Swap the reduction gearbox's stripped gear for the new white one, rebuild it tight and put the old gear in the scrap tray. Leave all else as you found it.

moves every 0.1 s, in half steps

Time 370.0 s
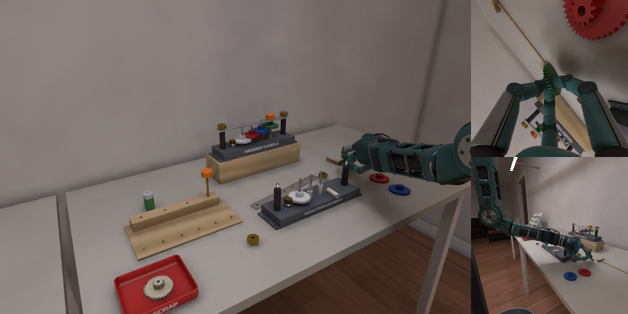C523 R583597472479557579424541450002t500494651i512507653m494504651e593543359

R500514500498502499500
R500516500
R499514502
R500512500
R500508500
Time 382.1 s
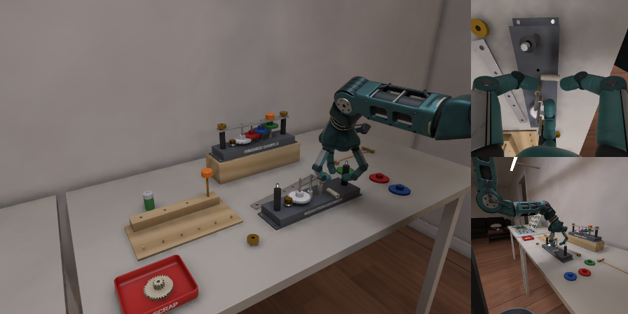C523 R558594431500600500498500400036t500473637i523513636m477513636e595529360

R501542498
R501528498
hold
hold
hold
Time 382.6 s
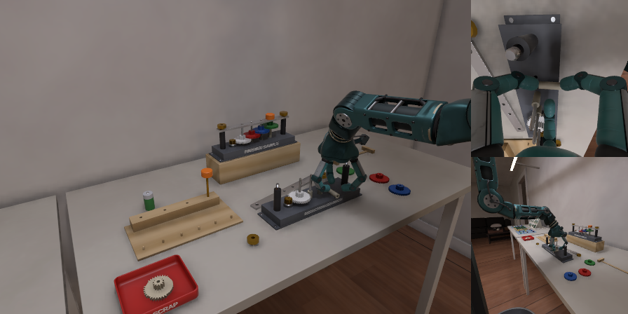C523 R558600431500600500498500400036t500473637i523513636m477513636e595529360

R500504500
R500508500
R500510500
R500510500
R502510501
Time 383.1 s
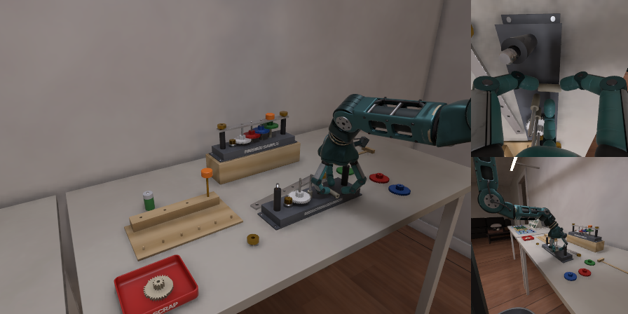C523 R558602431500600500498500400036t500473637i523513636m477513636e594529360

R502510501
R500510500
R500508500
R498506499
R498506499
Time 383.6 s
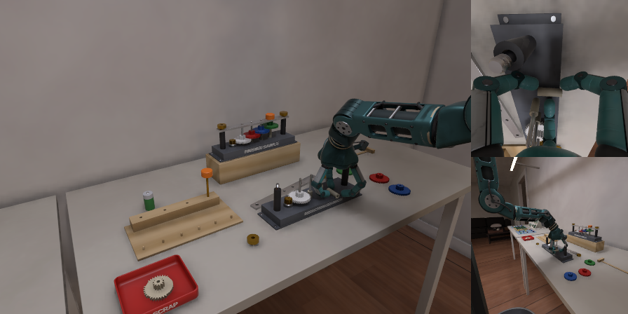C523 R558604431500600500498500400036t500473637i523513636m477513636e594529361

R500504500
hold
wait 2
R500502500
R500504500
R500504500
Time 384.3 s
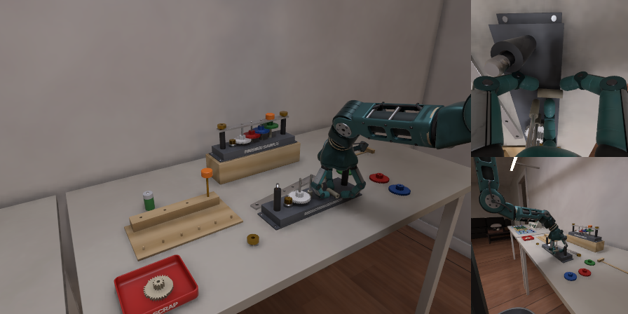C523 R558605431500600500498500400036t500474636i523513636m477513636e594529361

hold
hold
Rt500505500i496498500m504498500
hold
Ri500500501m504498500
Rt500503500i501500500m504498500
